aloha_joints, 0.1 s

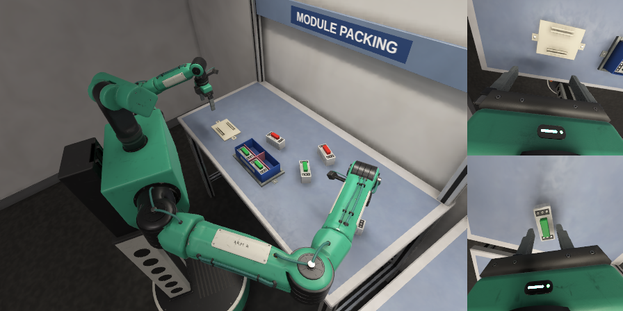R joints 87 43 -92 81 89 -85 -93, 679 -291 965, -1 1 -100, 74 67 0, 46. L joints -34 74 49 127 88 -110 -139, 354 503 1052, 0 0 -100, 24 -97 0, 110. Torso joints 663. Base. Camera 241 -691 1844, 11 69 -71, 94 -30 -15
[-0.585, 1.300, 0.864, 2.220, 1.543, -1.914, -2.433, 1.00, 1.513, 0.748, -1.603, 1.418, 1.550, -1.492, -1.630, 0.42, 0.663, 0.000, 0.000, 0.000]

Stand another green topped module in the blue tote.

[-0.586, 1.299, 0.862, 2.221, 1.541, -1.913, -2.433, 1.00, 1.521, 0.752, -1.619, 1.400, 1.551, -1.479, -1.658, 0.42, 0.663, 0.000, 0.000, 0.000]
